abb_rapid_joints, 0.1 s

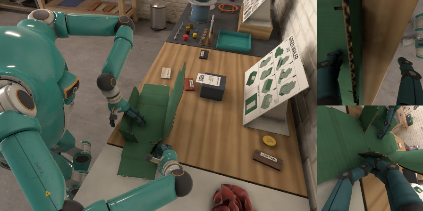R joints 42 64 -25 84 124 -77 -58, 466 -242 33, -7 85 -53, 44 50 74, 0, tips 0 0 142, 12 -1 145, -12 -1 144. L joints 104 27 -94 118 -119 76 -79, 356 -50 -5, 26 -9 -96, -91 31 -27, 126, tips 0 75 145, 12 -74 147, -12 -74 147. Torso joints 432. Base. Camera 363 -716 742, 14 70 -70, 98 -18 1
T_ROB_R: MoveAbsJ [42.2,63.8,-24.9,83.8,124.3,-77.4,-58.1], vmax, fine, tool0;
T_ROB_R: g_MoveTo 0.0;
T_ROB_R: Set_thumb [0.0,0.1,141.9];
T_ROB_R: Set_index [11.5,-0.8,144.5];
T_ROB_R: Set_middle [-11.5,-1.2,144.1];
T_ROB_L: MoveAbsJ [103.9,27.4,-93.5,118.2,-119.3,75.8,-79.4], vmax, fine, tool0;
T_ROB_L: g_MoveTo 126.1;
T_ROB_L: Set_thumb [0.0,75.4,145.1];
T_ROB_L: Set_index [11.5,-74.1,146.6];
T_ROB_L: Set_middle [-11.5,-74.1,146.5];
Set_torso [432.3];
Set_base [0.0,0.0,0.0];

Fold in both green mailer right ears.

T_ROB_R: MoveAbsJ [38.8,65.9,-23.7,89.2,124.1,-71.8,-52.1], vmax, fine, tool0;
T_ROB_R: g_MoveTo 0.5;
T_ROB_R: Set_thumb [0.0,15.5,131.9];
T_ROB_R: Set_index [11.5,-14.6,136.7];
T_ROB_R: Set_middle [-11.5,-14.7,136.3];
T_ROB_L: MoveAbsJ [103.4,27.4,-93.5,116.2,-116.6,74.9,-81.8], vmax, fine, tool0;
T_ROB_L: g_MoveTo 117.8;
T_ROB_L: Set_thumb [0.0,76.0,145.6];
T_ROB_L: Set_index [11.5,-65.3,149.6];
T_ROB_L: Set_middle [-11.5,-65.3,149.6];
